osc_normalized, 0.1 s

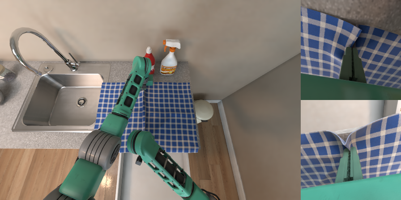R 259 37 174, 1 1 -100, -8 100 1, 3. L 597 40 173, 1 0 -100, 2 -100 0, 1. Base. Head 0 69. Camera 256 0 845, 36 0 -93, 0 -100 0

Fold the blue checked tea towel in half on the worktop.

[-0.002, 0.000, 0.090, -0.011, -0.030, -0.001, 0.90, 0.005, 0.001, 0.090, 0.000, 0.000, 0.000, 1.00, 0.000, 0.000, 0.000, 0.000, 0.000]
